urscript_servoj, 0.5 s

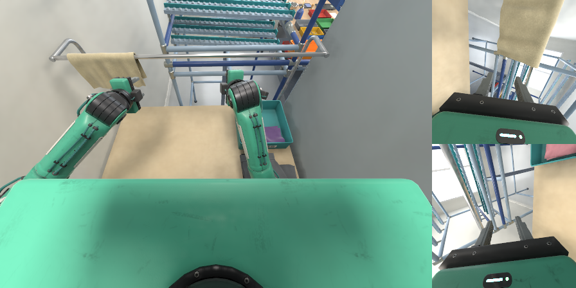R joints 20 -6 -27 125 -14 -86 107, 599 -46 439, 86 14 -49, -49 -1 -87, 51. L joints 16 51 -22 134 11 -70 -40, 582 308 433, 91 2 -41, 41 1 91, 50. Torso joints 860. Base. Head 0 62. Camera 119 2 831, 47 0 -88, 0 -100 0
servoj([0.3441, -0.1071, -0.4677, 2.1749, -0.2381, -1.5055, 1.8677]) # right
rq_move(138) # right
servoj([0.2838, 0.8915, -0.3759, 2.3405, 0.1953, -1.2192, -0.7023]) # left
rq_move(139) # left
set_torso([0.860])
set_base([0.000, 0.000, 0.0000])
set_head([-0.0009, 1.0823])

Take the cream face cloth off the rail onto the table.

servoj([0.5106, -0.1745, -0.6019, 2.0420, -0.3240, -1.4202, 1.9838]) # right
servoj([0.4813, 0.8820, -0.3570, 2.2787, 0.3097, -1.2502, -0.7694]) # left
set_base([0.000, 0.000, 0.0001])
set_head([-0.0021, 1.0820])
